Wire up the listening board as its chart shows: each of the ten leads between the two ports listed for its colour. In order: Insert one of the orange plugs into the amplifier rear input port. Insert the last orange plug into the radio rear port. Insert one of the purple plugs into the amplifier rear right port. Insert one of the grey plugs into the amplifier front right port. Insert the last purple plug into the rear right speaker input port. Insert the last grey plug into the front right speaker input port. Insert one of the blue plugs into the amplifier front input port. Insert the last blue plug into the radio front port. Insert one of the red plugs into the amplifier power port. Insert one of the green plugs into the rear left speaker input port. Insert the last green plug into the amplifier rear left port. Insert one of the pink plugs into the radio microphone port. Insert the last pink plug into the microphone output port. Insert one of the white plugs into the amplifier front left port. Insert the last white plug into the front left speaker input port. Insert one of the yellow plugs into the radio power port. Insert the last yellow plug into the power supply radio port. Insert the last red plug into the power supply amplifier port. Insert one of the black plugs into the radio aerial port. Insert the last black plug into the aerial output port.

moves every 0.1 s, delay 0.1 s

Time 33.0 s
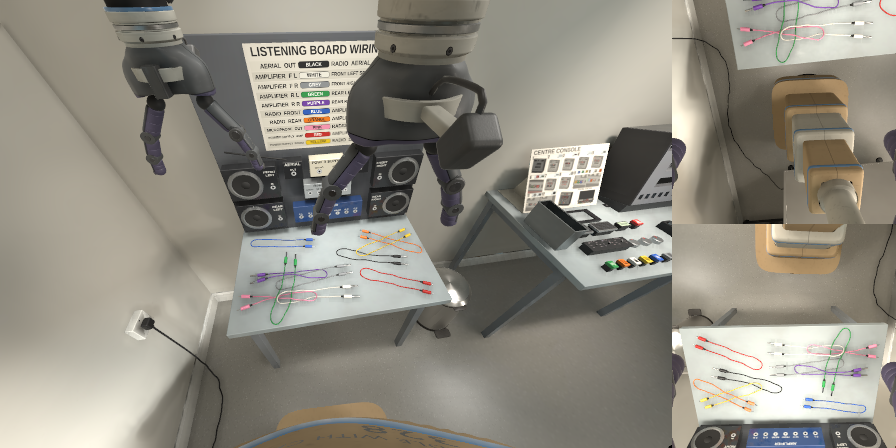C545 R514543295500600500400500490126t500426646i500574647e566474272 L451546328500600500600500510126t500575646i500426647e438482269 E494545

R500499498 L500499498
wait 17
R501501499t500501500i500499500 L500501498500499500500t500499500i500501500
R504511500501498500500t500512500i500488500 L499511495500495500500t500488500i500512500
R509523502501495500500 L497523491499490500500i500512500
R514537505502491501500t500510499i500490499 L495536486498482499500t500490500i500511500
R517548507503487501500t500507499i500490499 L493546483498474499500t500493500i500511500
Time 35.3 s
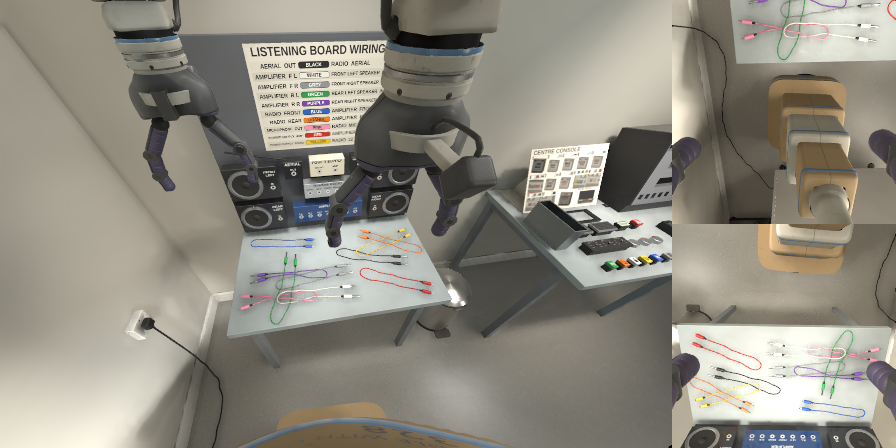C545 R516551296500600501401500485109t500437646i500562647e569476276 L450553326500600498598500521110t500563646i500437647e432483271 E494545

R518552507503485501500t500506500i500489500e519521525 L493548483498469499500t500494500i500511500
R519553506504483501500t500505500i500488500e517522523 L493546482497466498500t500495500i500511500
R520552505504481502500t500506500i500488498e516524522 L494543483497465498500t500494499i500511499
R520553506504480502500t500507500i500488494 L494542484498465498500t500493500i500511495
R521554507504479502500t500508500i500487488 L495541484498464497500t500492500i500512490
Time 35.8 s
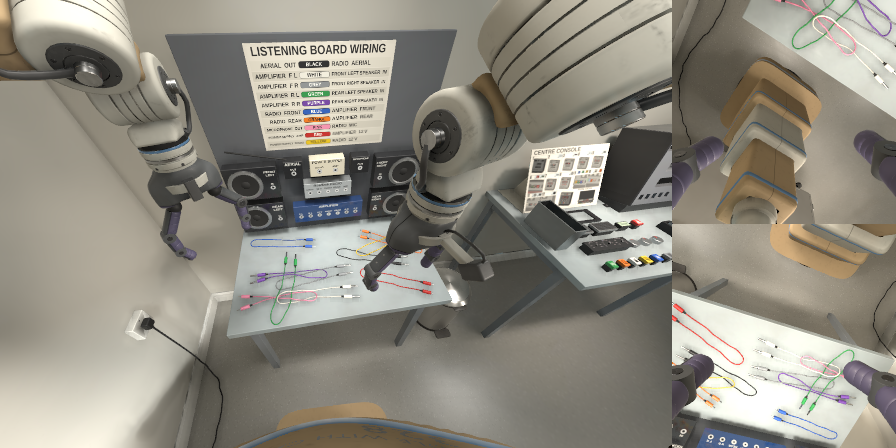C545 R527580300496600506411500454082t500447646i500545645e580488289 L446579317505600495568500574083t500553646i500454646e410495279 E494545

R521554507504479503500t500508499i500487486 L495540485498464496500t500492499i500513485
R520553507504479503500t500508496i500489490 L494539485499465496500t500492496i500511488
R520554507504480503500t500508492i500490495e520542517 L494540484499465497500t500492493i500510494
R520553507504482503500t500509490i500491499e523544513 L494541484499465497500t500492490i500510498e479529499
R520552508504483503500t500512488i500495500 L495542484500465496500t500488488i500510500e481529498
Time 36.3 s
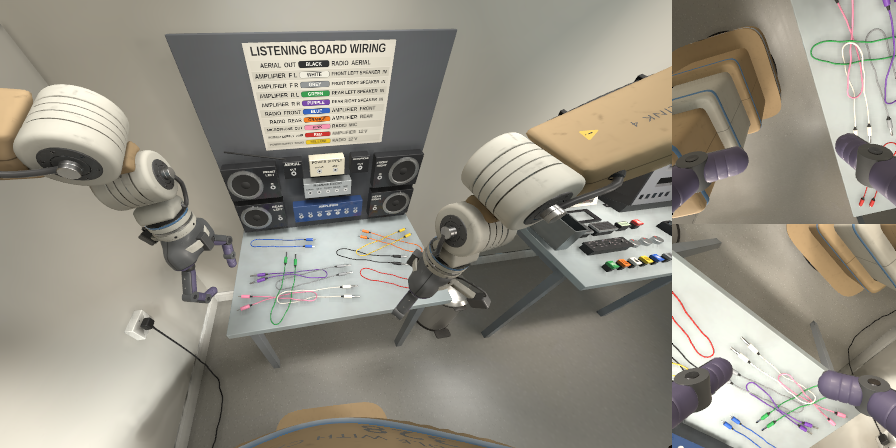C545 R537611305488599509435499424049t500460640i500526631e589509301 L443602310513599499507500600051t500540641i500472631e393513281 E494545

R520550508503485503500t500510492i500495500e530553503 L494546482501465496500t500490491i500505500
R518544507503489502500t500507496i500495500e528548498 L493547482501466497500t500492495i500504500
R514532505502493501500t500505499i500496500e519535496 L494544483501471498500t500495499
R509521503501496501500t500505500e514527496 L494541484502477498500t500495500
R504510502t500508500e508515497 L495531488502484498500t500495500
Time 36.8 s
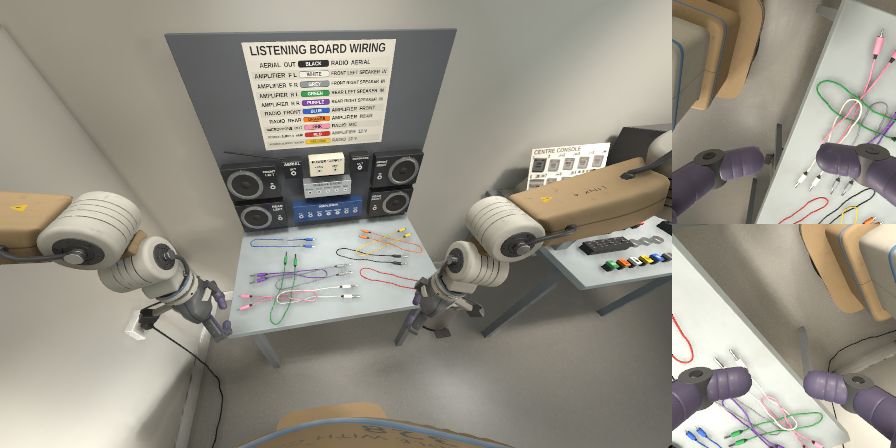C545 R545634308482598509453499412029t500474630i500519631e602533302 L440628301516598509449500586029t500526630i500481631e384531280 E494545

Rt500505498i500496498 L497520491501490499500t500496499i500502499
R500499499501500500500t500503500i500500499 L498510495t500494498i500507497
Rt500501499i500496498 L500502498t500500499i500502499
Rt500504498i500492497 Lt500497499i500505498
Rt500501500i500500501 Lt500499501i500496502
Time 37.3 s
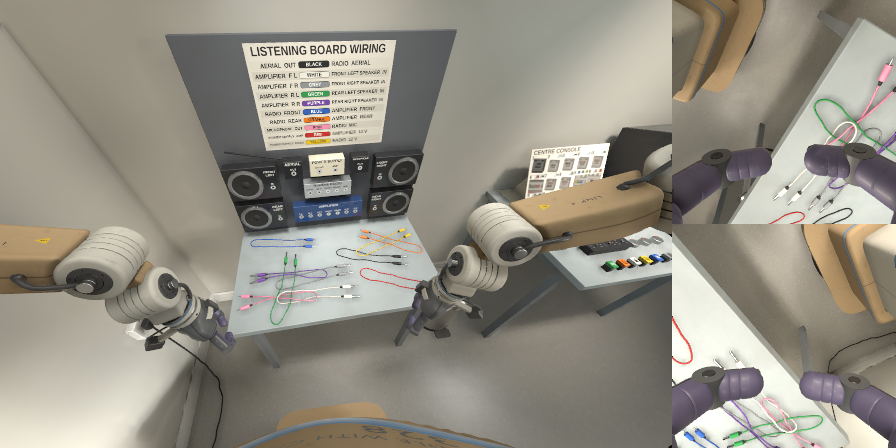C545 R546636309481598510454500411019t500480629i500516629e605537301 L439636299516598513438500579019t500521629i500485629e383539279 E494545

Ri500504502
hold
R500498499 L500498498
R500497498 L500497498
hold
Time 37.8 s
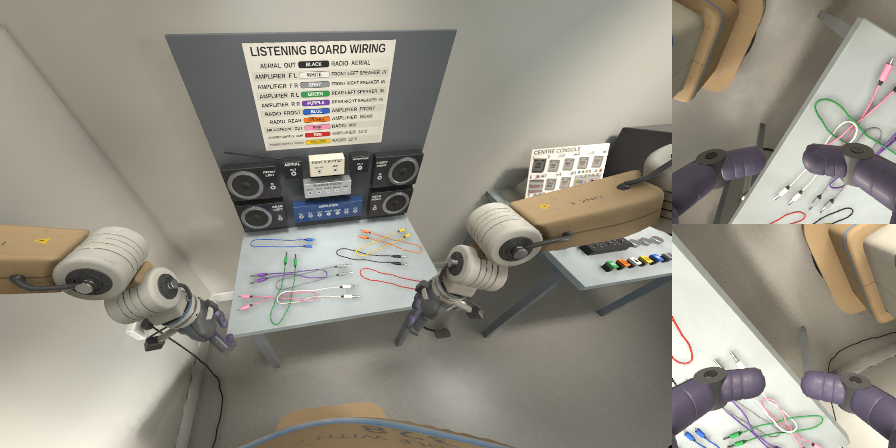C545 R546636309481598510454500411020t500481630i500518630e605537301 L439636298516598513439500579021t500519630i500482631e383539279 E494545

hold
hold
R500501499e501508500 L500501499e498507498
R500507499e506524497 L500507499e494524494
R500515499e508538495 L500515499e494537493
R500522499e507545494 L500522498e495543493
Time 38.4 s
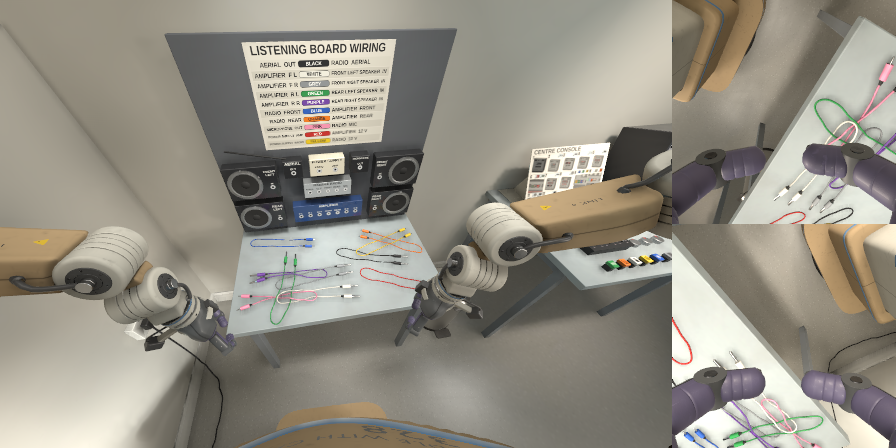C545 R546636309481598510454500411020t500481630i500518630e606540300 L439636299516598513439500579021t500519630i500481631e381542278 E494545

R501523499e505543495 L500523499e497542494
R500522499e503540495 L500522499e498539495
R500521498500500500500e502539496 L501522499e499538495
R500519499e502537496 L500519499e499536495
R500513499e501533497 L500512499e499532496
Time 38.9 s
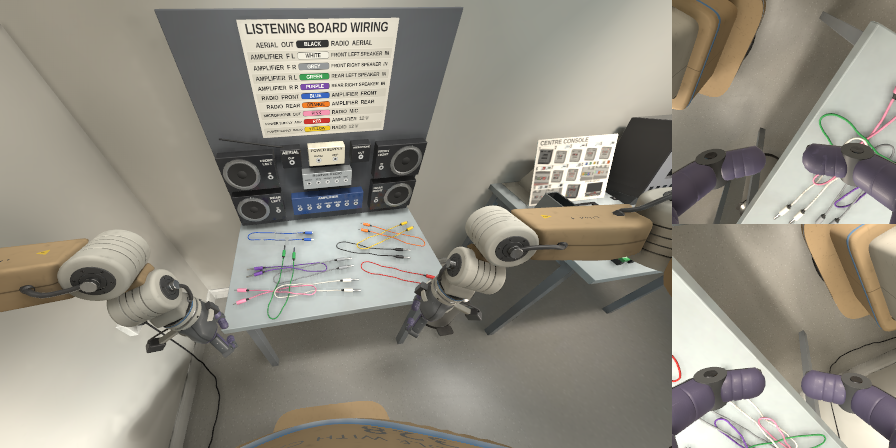C545 R546637308481598509454500411020t500481630i500518630e609552297 L439637298516598512439500579021t500519630i500481631e379553274 E494545

R500505499e500524497 L500505499e500522497
Re499511498 Le501510499
hold
hold
hold
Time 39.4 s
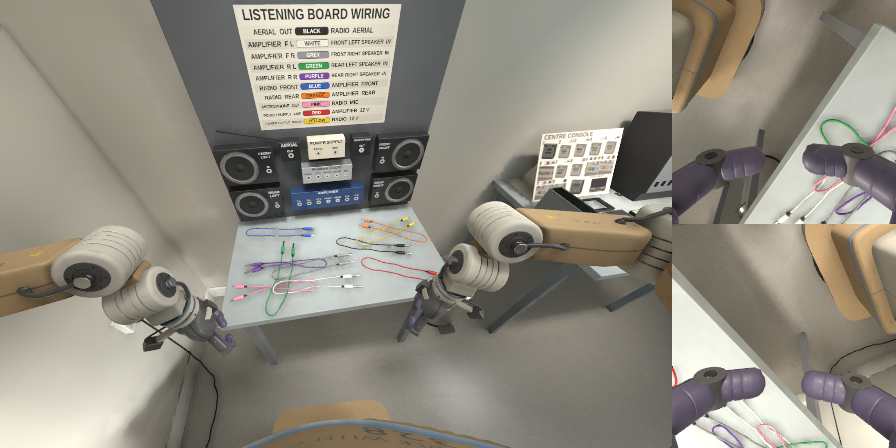C545 R546635308481598509454500411020t500481630i500518630e610556295 L439635298516598513439500579021t500519630i500481631e379557272 E494545

B501500502
B506501509
B513502519
B519503529
B524505539
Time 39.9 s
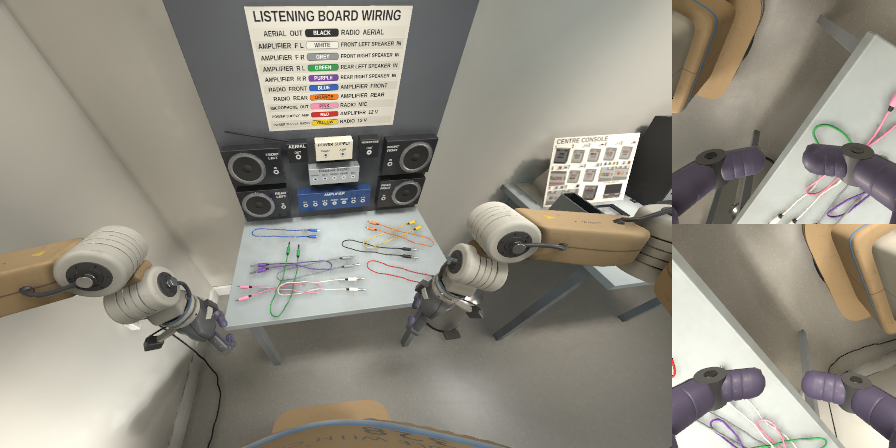C545 R546636309481598509454500411020t500481630i500518630e609556296 L439635299516598513439500579021t500519630i500481631e379557273 E494545

B529506547
B535507554
B538508559
B541509564
B543509567
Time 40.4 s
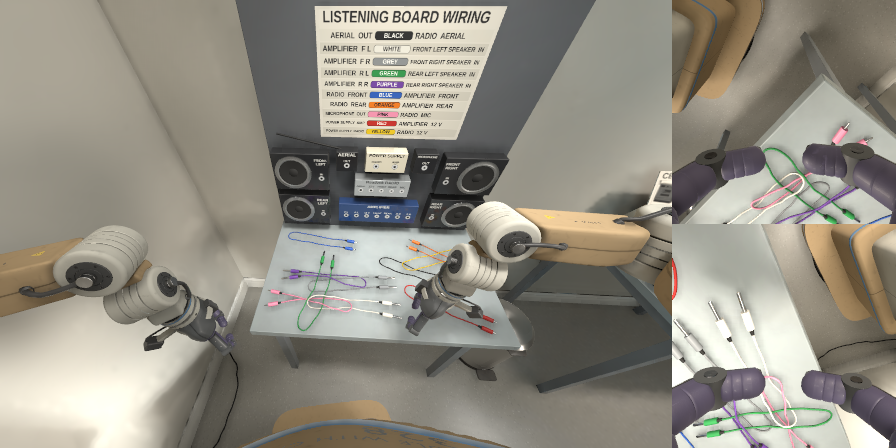C545 R546636309481598509454500411020t500481630i500518630e612556290 L439635299516598513439500579021t500519630i500481631e381557273 E494545

B543510568
B543510569
B541509566
B541509564
B537508557
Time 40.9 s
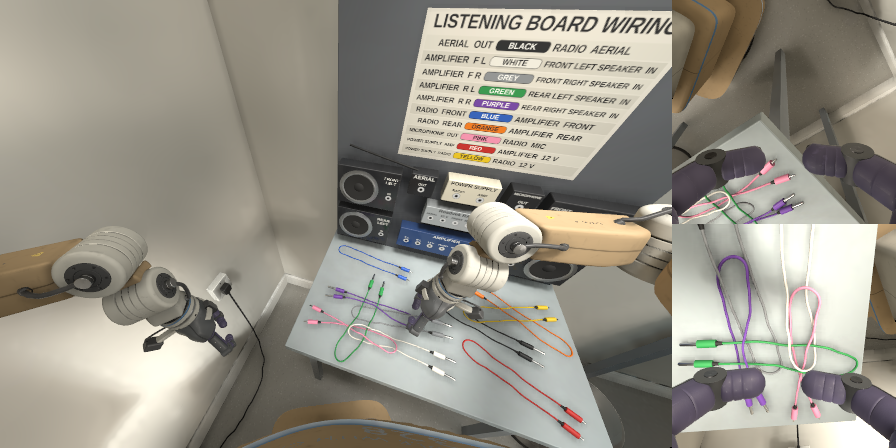C545 R546635308481598509454500411020t500481630i500518630e612556290 L439635298516598513439500579021t500519630i500481631e381557273 E494545

B533507552
B527505543
B523504535
R501499498 B517503526
B510502515
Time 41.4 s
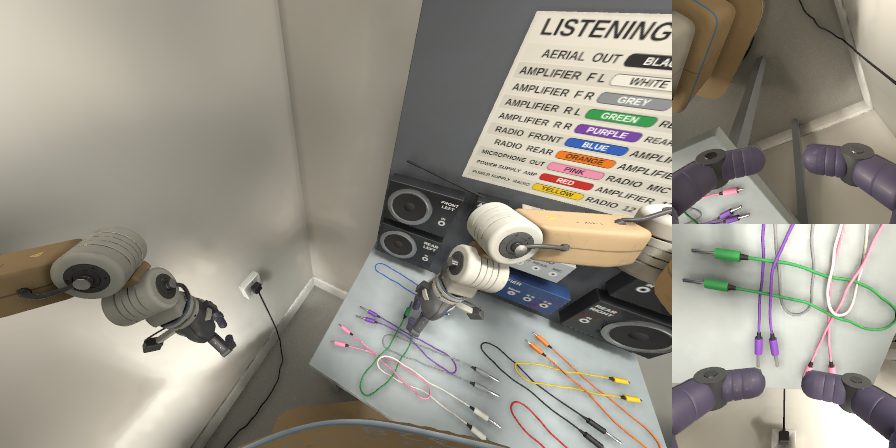C545 R546635308481598509454500411020t500481630i500518630e611556293 L439635298516598513439500579021t500519630i500481631e380557272 E494545

B503501506
hold
hold
hold
hold
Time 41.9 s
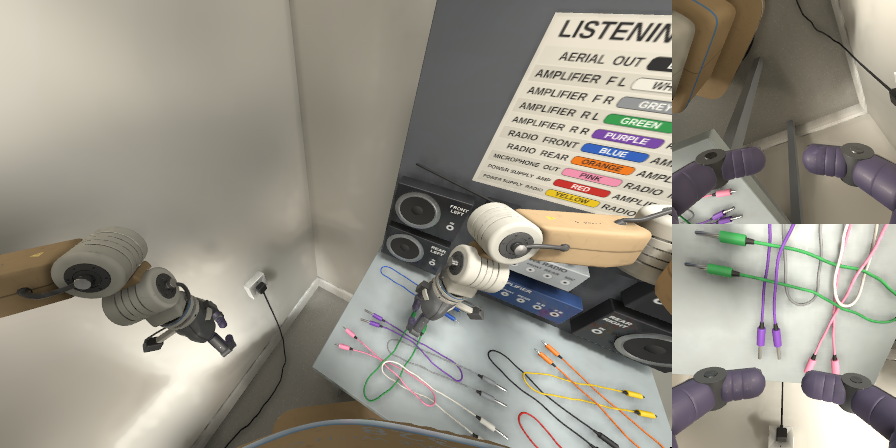C545 R546636308481598510454500411020t500481630i500518630e610556296 L439635298516598513439500579021t500519630i500481631e379557273 E494545

hold
hold
hold
E490503
E467509
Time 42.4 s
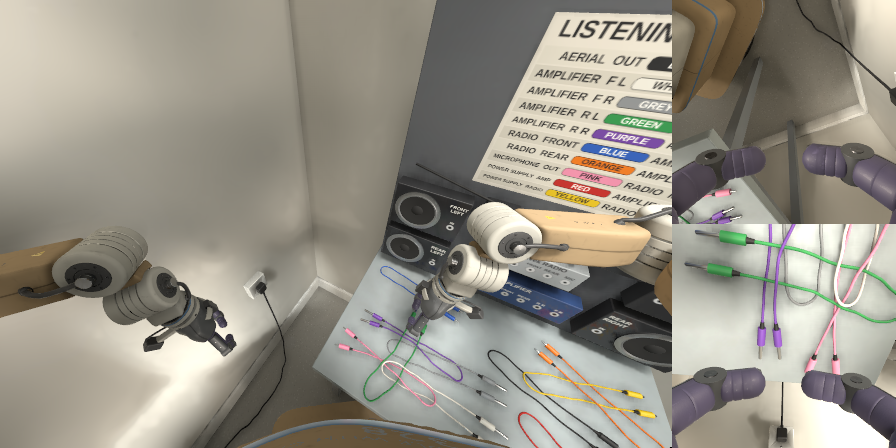C545 R546636308481598509454500411020t500481630i500518630e610556295 L439635298516598513438500579021t500519630i500481631e379557272 E494545

E440516
E425520
E432518
E457512
hold
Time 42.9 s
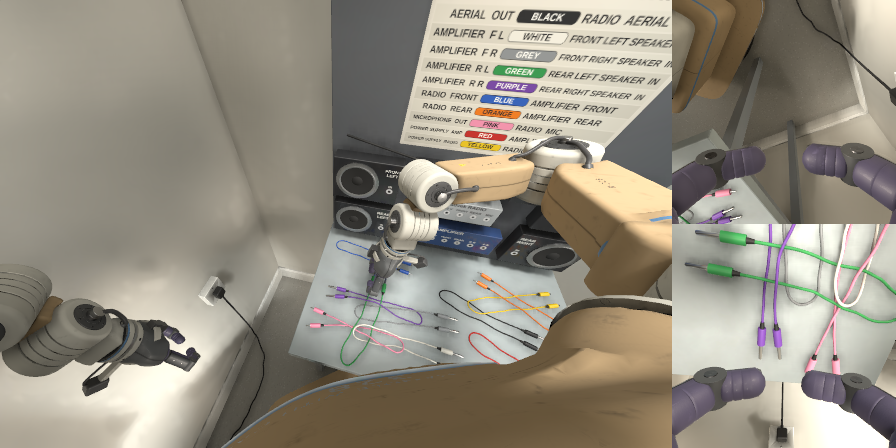C550 R520634320479598503483500401020t500481630i500518630e585555327 L421634277511598517418500557021t500519630i500481631e372555235 E477550

hold
hold
hold
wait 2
R508501499500508499500t500498500i500502500e502494501
R518504500500517498500e508493500
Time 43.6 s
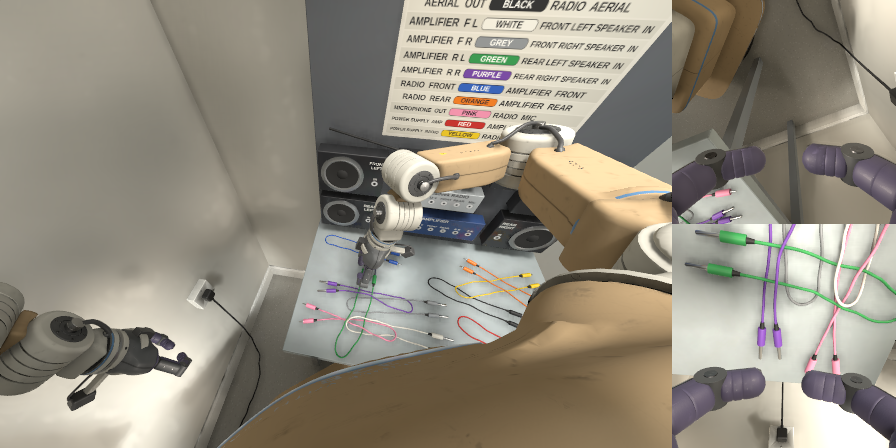C550 R516634321479598502488500401020t500481630i500518630e580554330 L419634274511598517415500553021t500519630i500481631e372555229 E474550

R535508502499526498500
R551513503499531497500
R560516503499532497500
R561516504498529497500
R560516504498526498500
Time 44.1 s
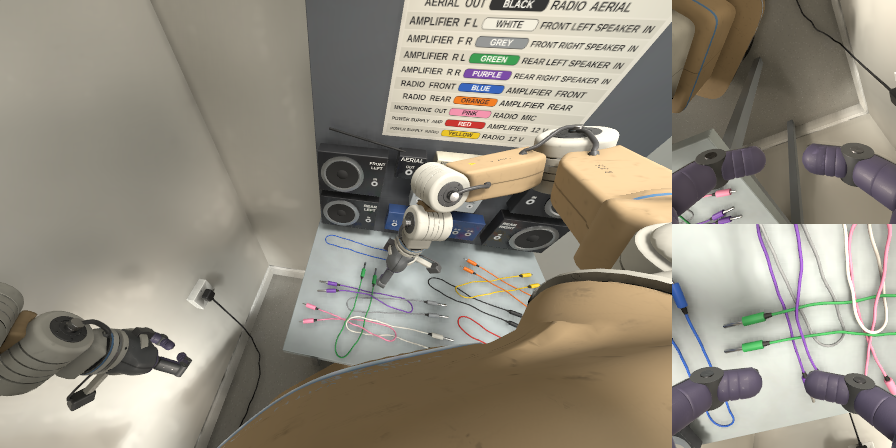C550 R537640322486599509443500418024t500479630i500520630e596553325 L419633274511598517415500553021t500519630i500481631e372555229 E474550

R560516505498523498500
R559515506499520498500
R560515506499518499500
R560516506499515499500
R558516507499511499500
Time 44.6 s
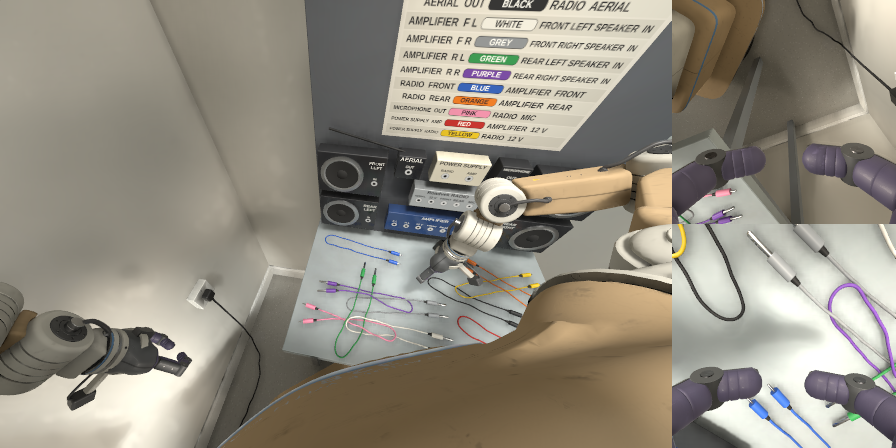C550 R570649326494599510414500449024t500479630i500520630e618548308 L418633274511598517415500553021t500519630i500481631e371555229 E474550

R559516508500506500500
R559516510
R558516512
R555515515
R549515518
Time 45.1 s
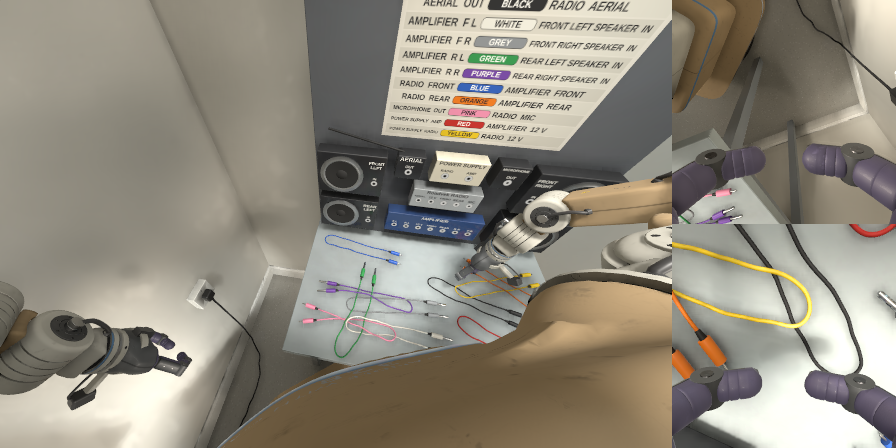C550 R602659332495599509409499458024t500479630i500520630e625544299 L418633274511598517415500553021t500519630i500481631e371555230 E474550

R541513520
R528509520
R514505516
R505502509
hold
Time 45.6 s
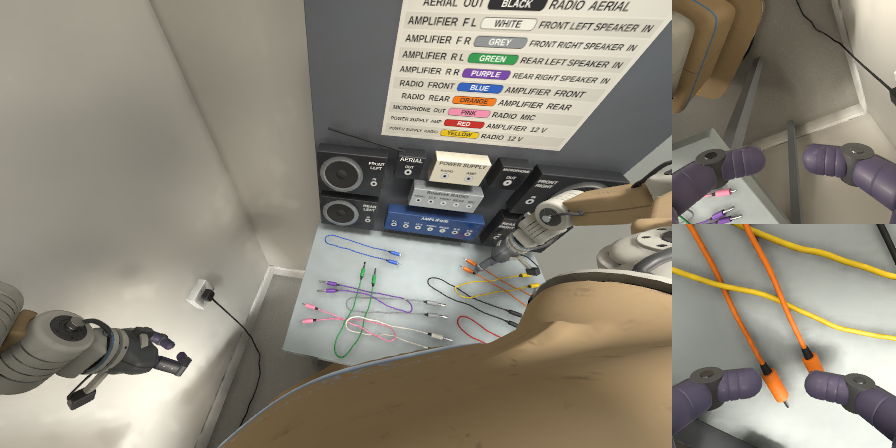C550 R621666342495599509409499458024t500479630i500520630e621550303 L418633274510598517415500553021t500519630i500481631e371555229 E474550

hold
hold
R505505500500494499500t500502500i500499500
R509511501500488499500t500504499i500496498
R511513501501487500500t500501500i500499500
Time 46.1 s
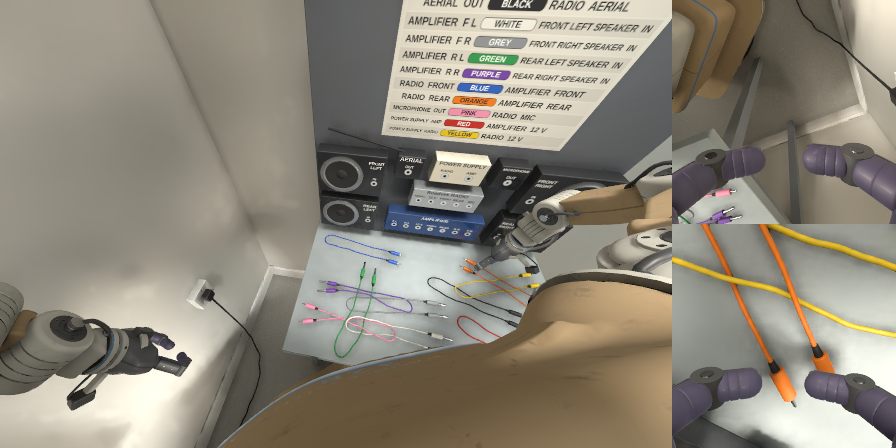C550 R623668343495599509411500455024t500479630i500520630e620552304 L418633274511598517415500553021t500519630i500481631e371555229 E474550

R510513501501488500500
R506514500500492500500t500499501
R502515499
R500511499501500499500
R499506499
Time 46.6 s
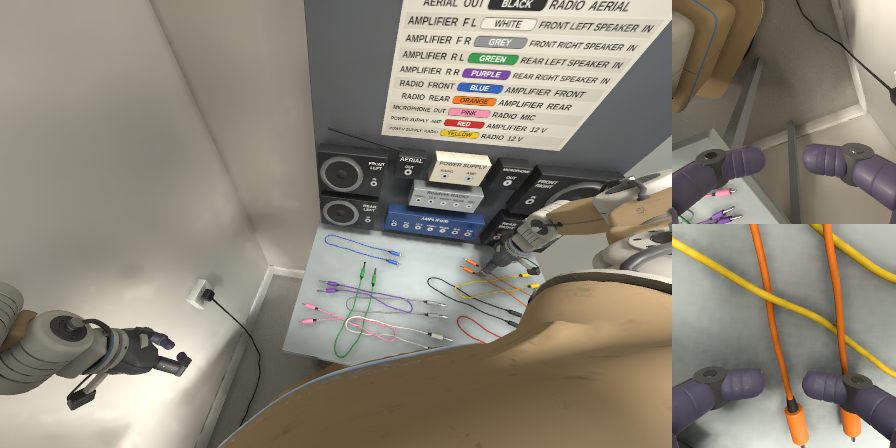C550 R627676344493599508420499440021t500481630i500518630e615561306 L418633274510598517415500553021t500519630i500481631e371555229 E474550

R499503498
hold
hold
R492499504i500501502
R485497510
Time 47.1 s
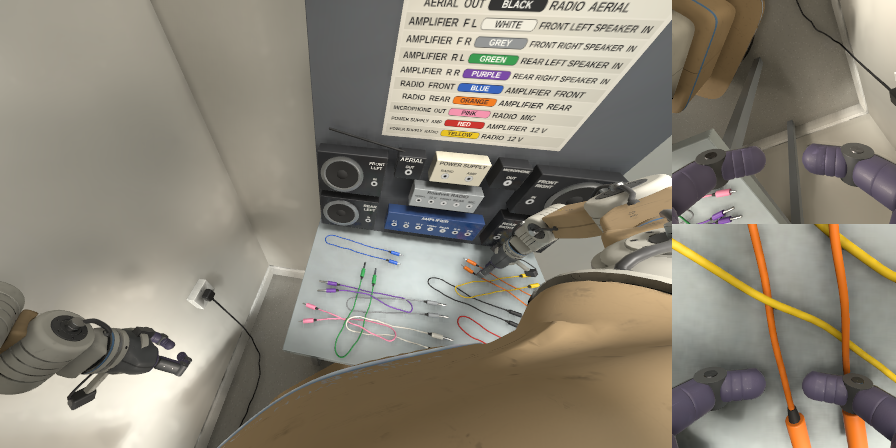C550 R627678344494599509420501440021t500481629i500518629e614563306 L418634274511598517415500553021t500519630i500481631e371555230 E474550

R482497513i500501502
R483498512i500500501e489501511
R489500507t500504499i500495498
R495502502t500507497i500491496
R499502499t500507497i500490495
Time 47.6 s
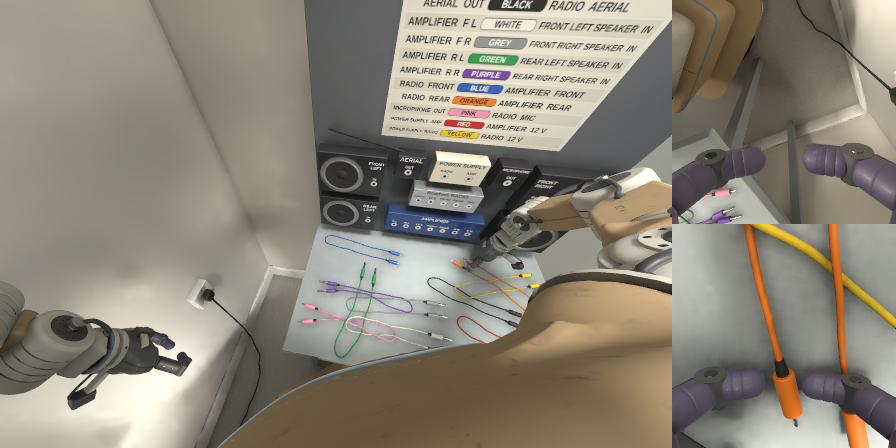C550 R620678350494599509420501440019t500482630i500517630e610563310 L418634274511598517415500553021t500519630i500481631e371555229 E474550

Ri500493497
Rt500500501i500500501
hold
Rt500505499i500492497
Rt500511495i500484491
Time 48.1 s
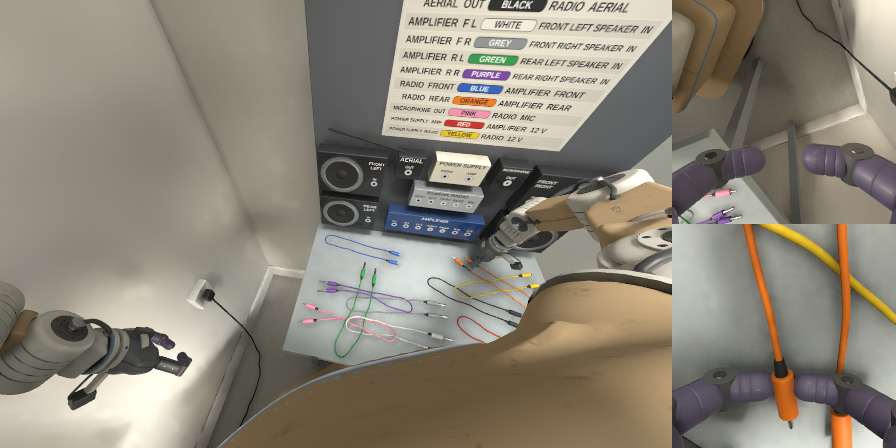C550 R620678350494599509420501441010t500486628i500513628e610564310 L418634274511598517415500553021t500519630i500481631e371555230 E474550

Rt500514492i500479487
Rt500514492i500479487
hold
hold
R499495497i500479487
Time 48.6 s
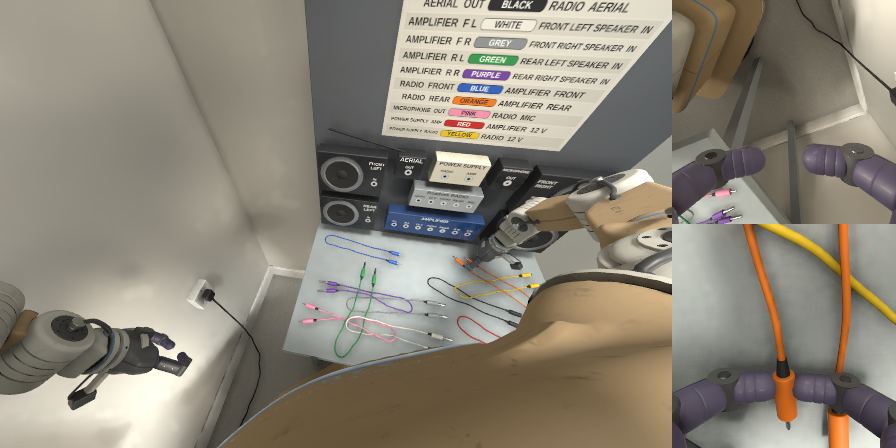C550 R620678350494599509420501440006t500489628i500511628e610564310 L418634274511598517415500553021t500519630i500481631e371555230 E474550

R499489494
R498479488
R497472484t500513493i500480488
R497479488t500510495i500483491
Rt500512494i500481489
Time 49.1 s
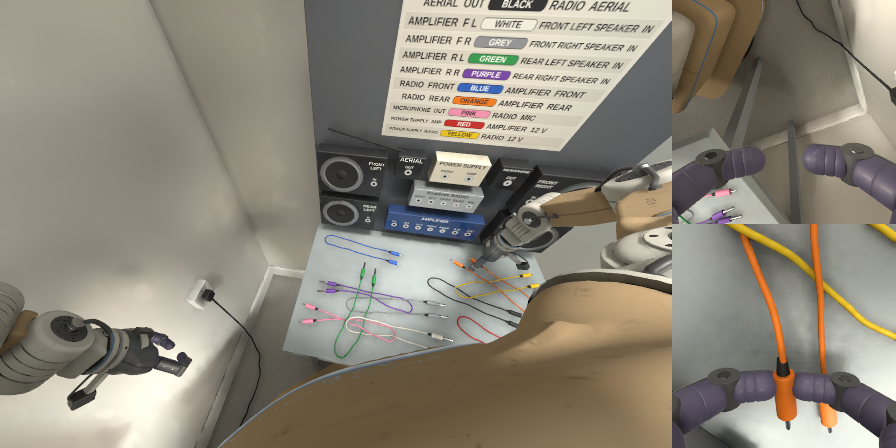C550 R619671346495599509420501441006t500489628i500511629e617554307 L418634274510598517415500553021t500519630i500481631e371555229 E474550

Rt500511493i500482489
R500498499t500508495i500487493
Rt500506496i500490495
hold
hold
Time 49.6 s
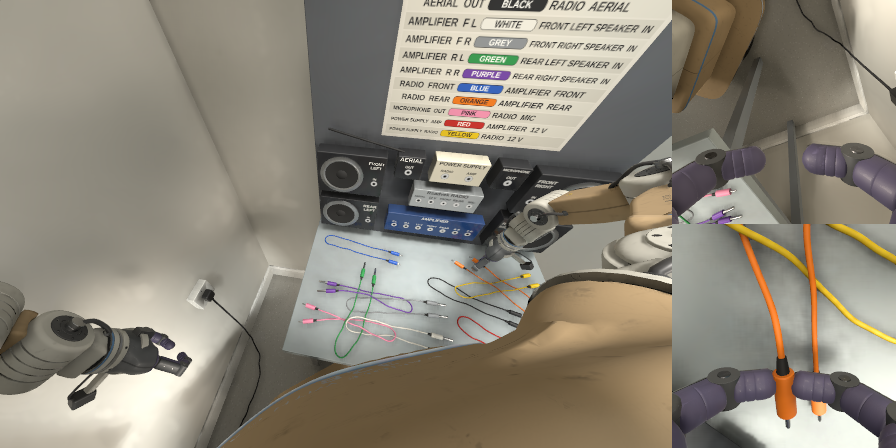C550 R619669345494599509420501441007t500488629i500511629e618553306 L418634274511598517415500553021t500519630i500481631e371555229 E474550

R497489499498505502500
R493477498495511505500
R484470496492518510500t500508495i500488493
R473467494490525514500t500510494i500485491
R467470494490529517500t500512493i500483490
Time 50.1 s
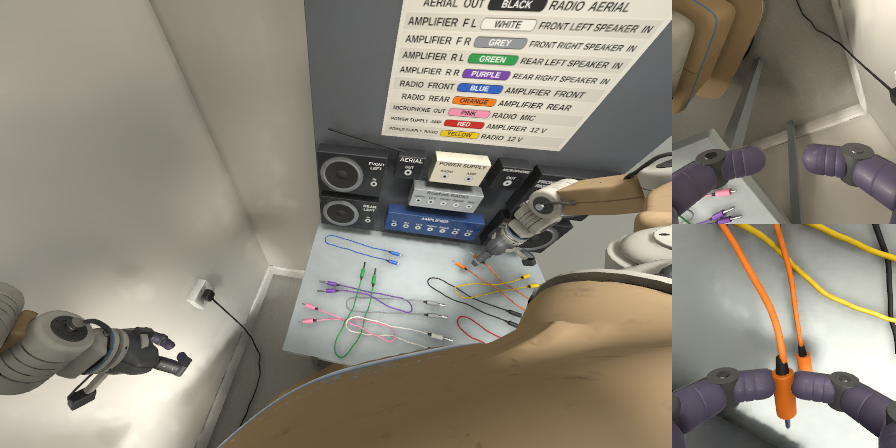C550 R615661344487599504411490455007t500488629i500511629e620549304 L418634274510598517415500553021t500519630i500481631e371555229 E474550

R462474494491531519500t500513492i500481488
R461481496494529520500t500514491i500479486
R461486499496529520500t500514490i500478485
R465494507498526518500
R471503517500521515500
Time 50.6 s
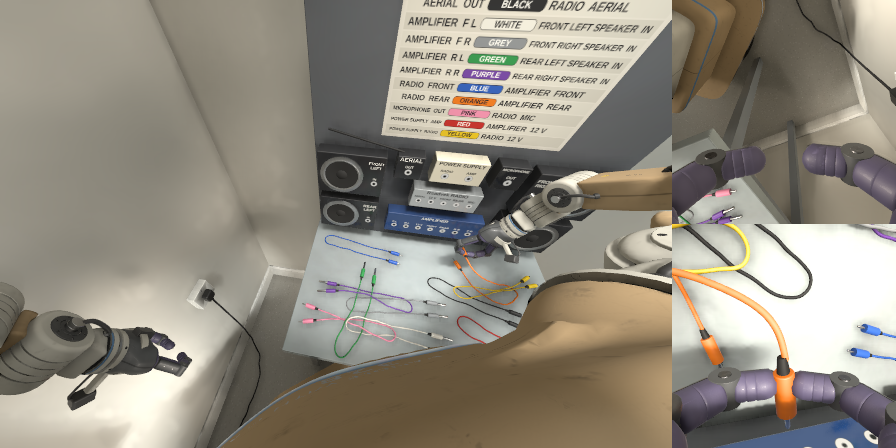C550 R594649343457590506411456509006t500489629i500511629e625543299 L418634274511598517415500553021t500519630i500481631e371555229 E474550

R482508520501513510500
R493510518
R499506510
R500501504t500512493i500481488
Rt500508495i500486492
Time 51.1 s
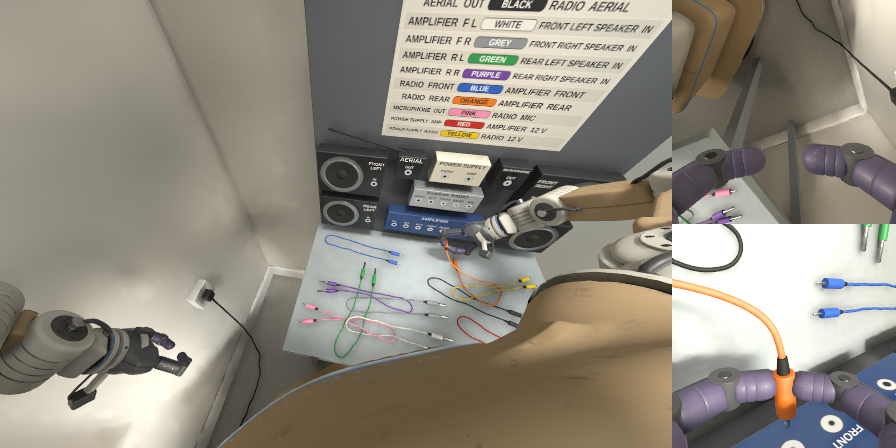C550 R586653352446583516422444526006t500489629i500511629e621549302 L418634274511598517415500553021t500519630i500481631e371555229 E474550

Rt500506497i500490495
hold
hold
R500499507501500500500
R500499515502500500500
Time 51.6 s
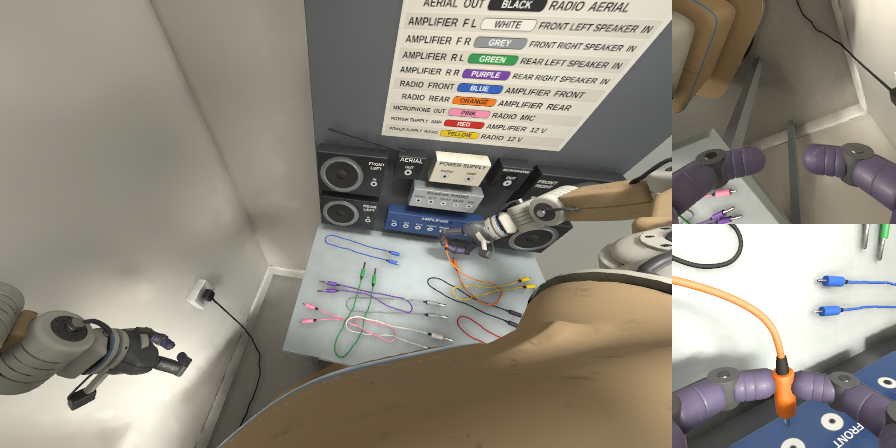C550 R586653352446583516422444526007t500488630i500511630e621549303 L418634274511598517415500553021t500519630i500481631e371555229 E474550

R500498515
R501498510
R501498506
R501498506
R501498507
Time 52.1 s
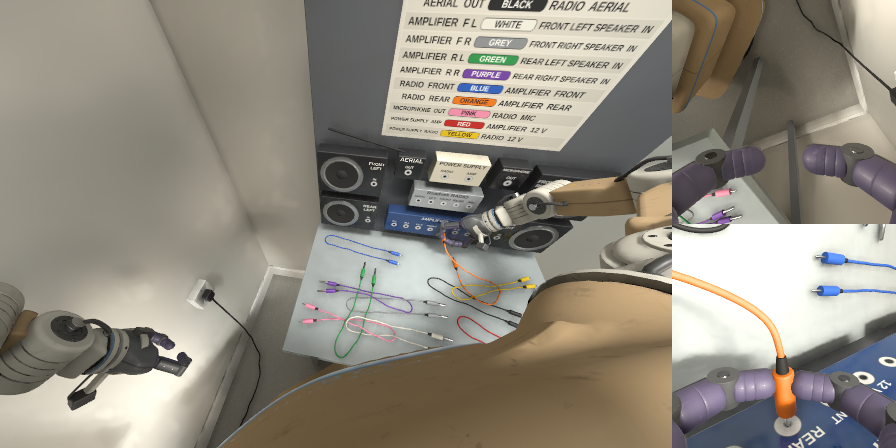C550 R587653359446582517422443525007t500488630i500511630e619552306 L418634274511598517415500553021t500519630i500481631e371555229 E474550

R501498508t500509495i500488493
R501498508t500510493i500485491
R502497509t500512492i500483489
R502497508t500513491i500481487
Rt500514491i500479486
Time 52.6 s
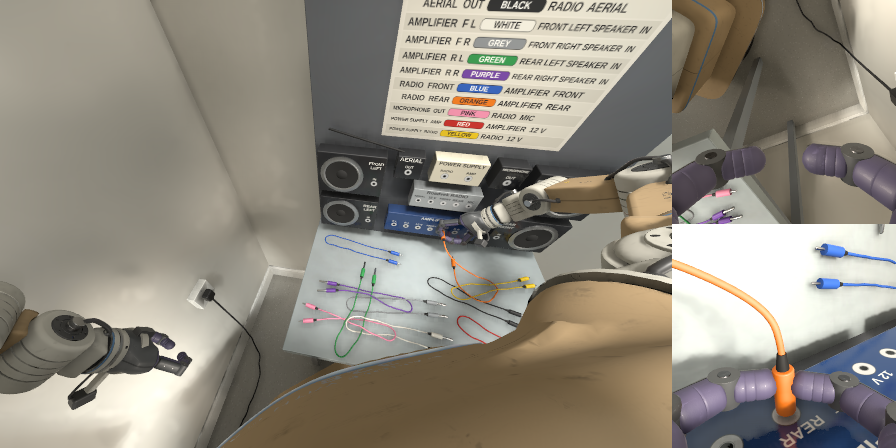C550 R587653362446582517422443525006t500488629i500511629e617554308 L418634275511598517415500553021t500519630i500481631e371555230 E474550

Ri500478485
Rt500514491
hold
hold
R500498501t500509495i500486492
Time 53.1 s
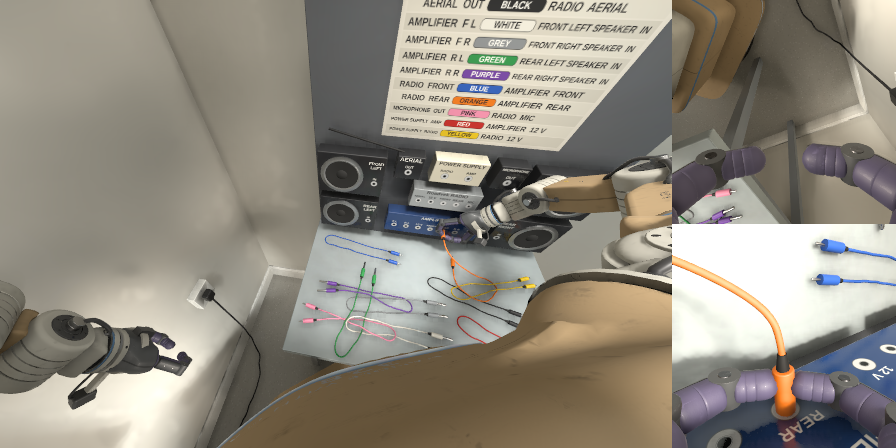C550 R587653363446582517422443525006t500489629i500511629e616554308 L418634275511598517415500553021t500519630i500481631e371555230 E474550

R500498499t500502499i500497499
Rt500498500i500501500
R501497499t500497500i500503500
R505490494
R510480488t500500499i500500499
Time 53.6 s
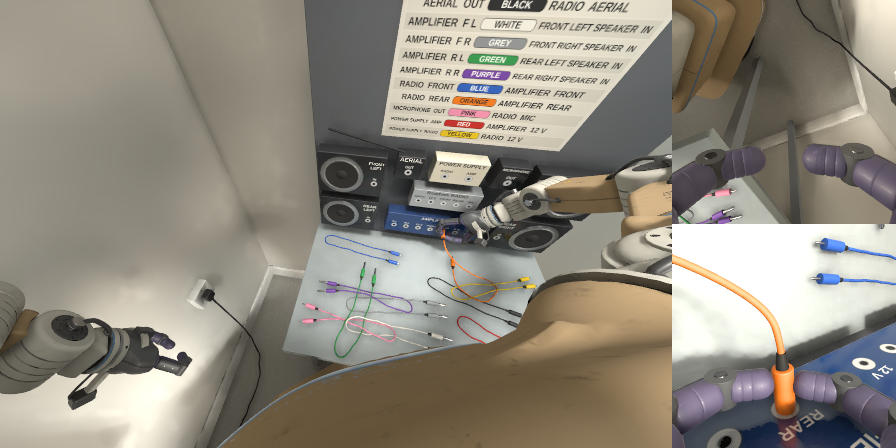C550 R588652362446582518422443525011t500485629i500513630e618552306 L418634274511598517415500553021t500519630i500481631e371555229 E474550

R516472484500500498500t500496500i500504500
R520467481499502496500
R525466474498504493500i500504501
R529473469497507488500t500498501
R527497470495511482500e511486478
